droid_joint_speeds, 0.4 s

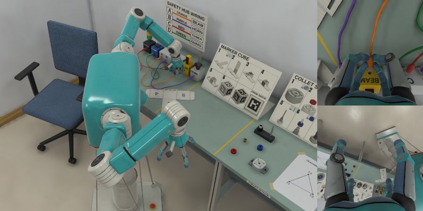R joints 92 115 -55 114 130 -110 -83, 265 -438 414, 5 13 -99, -42 90 10, 126, tips 0 -73 123, 72 0 123, 0 72 123, -72 0 123. L joints 51 97 -78 115 77 -56 34, 361 507 48, 13 11 -99, -99 4 -12, 14, tips 0 14 122, 11 0 121, 0 -14 121, -17 0 122. Torso joints 500. Base. Camera 164 -1262 1403, 3 73 -68, 100 -4 0

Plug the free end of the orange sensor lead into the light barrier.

[0.00, 0.00, 0.00, 0.00, 0.00, 0.00, 0.00, 0.00, 0.000, 0.000, 0.000, 0.000, 0.000, 0.000, 0.000, 0.000, 0.000, 0.000, 0.000, 0.000, -0.03, -0.05, -0.02, -0.08, -0.02, 0.05, -0.03, 1.00, 0.000, 0.007, 0.005, 0.012, 0.000, 0.007, 0.000, -0.010, 0.010, -0.012, 0.000, 0.007, 0.000, 0.000, 0.000, 0.000]
